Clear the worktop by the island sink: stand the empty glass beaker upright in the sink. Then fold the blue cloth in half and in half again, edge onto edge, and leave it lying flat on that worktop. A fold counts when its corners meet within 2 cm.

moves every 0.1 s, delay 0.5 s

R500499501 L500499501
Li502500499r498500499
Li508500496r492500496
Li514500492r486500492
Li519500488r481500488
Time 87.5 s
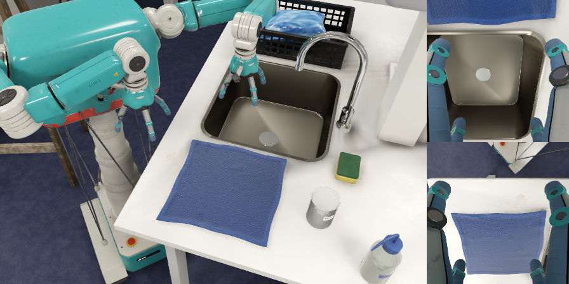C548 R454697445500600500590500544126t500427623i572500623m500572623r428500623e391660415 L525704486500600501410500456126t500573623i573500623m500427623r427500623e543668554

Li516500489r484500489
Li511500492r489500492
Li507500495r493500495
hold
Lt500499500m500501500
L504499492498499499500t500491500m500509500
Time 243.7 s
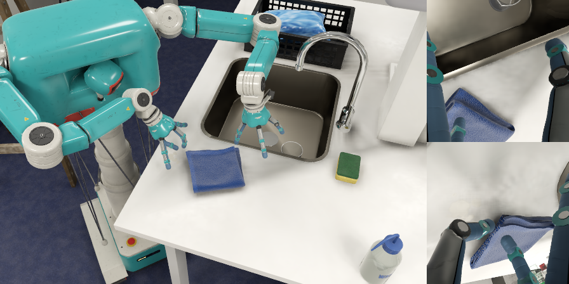C548 R475745461553584488582446482015t500486623i590500614m500514623r404500608e395693419 L539737466518598497598482512126t500573623i590500614m500427624r405500610e545687538

R482466494501500502500t500475500m500526500 L498467516
R476465490501500504500t500473500m500529500 L499466516
R471465488501500506500t500476500m500526500 L499467516
R468465486501500506500 L498467516
R467467486502500507500t500492499 L498467516
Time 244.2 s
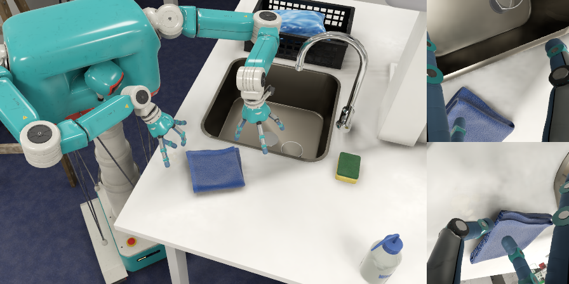C548 R473739460553584488582446482028t500479623i590500614m500520623r404500608e393688416 L539731469518598497598482513126t500573623i590500613m500427624r405500610e545682541

R468468486501500507500e476476485 L499470515
R469469486501500507500 L499475512
R475474489501500505500 L499485507
R481481492501500504500
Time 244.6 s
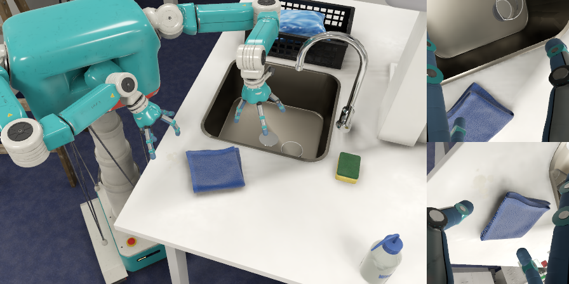C548 R462724456547588490585452481089t500448624i590500614m500551624r404500608e385679409 L538717475518598497598482513126t500573623i591500613m500427624r405500610e545673547

R490489496
hold
hold
hold
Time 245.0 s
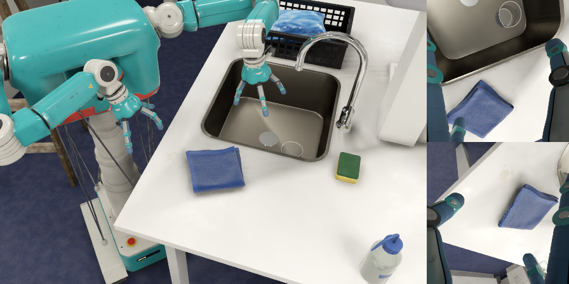C548 R448711450539592491590460480100t500443623i590500614m500557623r404500608e376670404 L538705481518598497598482513126t500573623i591500613m500427624r405500610e544666551

hold
R500499500
hold
hold
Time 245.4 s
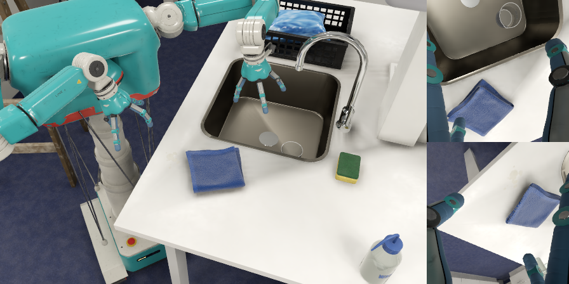C548 R445707448537593492591463480100t500443623i590500613m500557623r404500608e374669403 L538705481518598497598482513126t500573623i591500613m500427624r405500610e544666551

hold
hold
hold
hold
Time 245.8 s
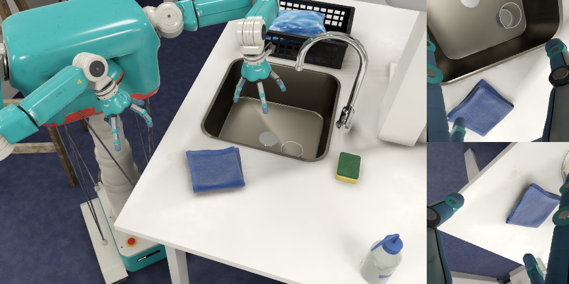C548 R445707448536593492591463480100t500443623i590500613m500557623r404500608e374669403 L538705481518598497598482513126t500573623i591500613m500427624r405500610e544666551

hold
hold
hold
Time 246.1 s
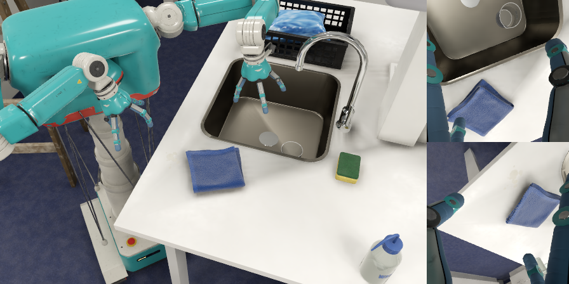C548 R445707448536593492591463480100t500443623i590500613m500557623r404500608e374669403 L538705481518598497598482513126t500573623i591500613m500427624r405500610e544666551

hold
hold
hold
hold
hold
hold
Li503500497
hold
hold
Li504500497
hold
hold
Li503500497
Li503500497
hold
Li502500498
hold
hold
Li502500498
hold
Li502500498
Li502500498
Li502500498
hold
hold
Li504500497
hold
hold
Li503500497
Li503500497
Li503500497
Li502500498
hold
hold
Li502500498
Li504500496
hold
hold
hold
hold
hold
hold
hold
hold
hold
hold
hold
hold
hold
hold
hold
hold
hold
hold
hold
hold
hold
hold
hold
Li504500496
hold
hold
hold
hold
hold
hold
hold
hold
hold
hold
hold
hold
hold
hold
hold
hold
hold
hold
hold
hold
hold
hold
hold
hold
hold
hold
hold
Li502500498
hold
hold
Li502500498
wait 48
done
